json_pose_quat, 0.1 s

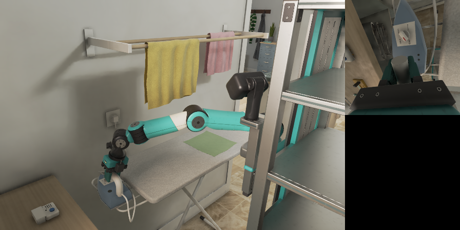R 598 495 966, 19 21 -96, -1 -98 -21, 28. Camera -253 935 1627, 68 -63 -37, -68 -74 2
{"arm": {"position": [0.598, 0.495, 0.966], "rotation": [0.106, -0.990, 0.017, -0.092], "gripper": 0.028}}

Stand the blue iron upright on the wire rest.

{"arm": {"position": [0.600, 0.478, 0.969], "rotation": [0.104, -0.990, 0.003, -0.095], "gripper": 0.000}}
